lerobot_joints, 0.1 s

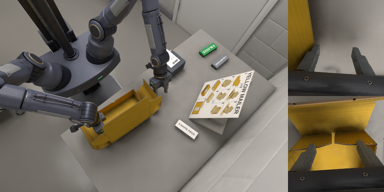R joints -3 42 21 105 -42 53 -38, 433 -84 86, -2 0 -100, -100 1 2, 76. L joints 18 28 1 116 -11 12 -11, 468 276 62, 37 -17 -91, 2 98 -17, 59. Torso joints 508. Base. Camera 730 -33 964, -31 23 -92, 59 80 0
{"right_j1.pos": -2.9, "right_j2.pos": 41.5, "right_j3.pos": 20.8, "right_j4.pos": 104.8, "right_j5.pos": -42.0, "right_j6.pos": 52.7, "right_j7.pos": -38.4, "right_grip.pos": 69, "left_j1.pos": 18.0, "left_j2.pos": 28.1, "left_j3.pos": 0.6, "left_j4.pos": 116.2, "left_j5.pos": -11.0, "left_j6.pos": 12.3, "left_j7.pos": -10.5, "left_grip.pos": 54, "t1.pos": 508.2, "forward.pos": 0.0, "left.pos": 0.0, "turn_left.pos": 0.0}

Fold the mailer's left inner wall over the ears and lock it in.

{"right_j1.pos": -2.6, "right_j2.pos": 43.0, "right_j3.pos": 20.3, "right_j4.pos": 104.6, "right_j5.pos": -42.3, "right_j6.pos": 51.8, "right_j7.pos": -38.5, "right_grip.pos": 70, "left_j1.pos": 27.3, "left_j2.pos": 27.3, "left_j3.pos": 11.3, "left_j4.pos": 115.8, "left_j5.pos": -5.7, "left_j6.pos": 15.8, "left_j7.pos": -15.0, "left_grip.pos": 54, "t1.pos": 507.2, "forward.pos": 0.1, "left.pos": 0.0, "turn_left.pos": 0.0}
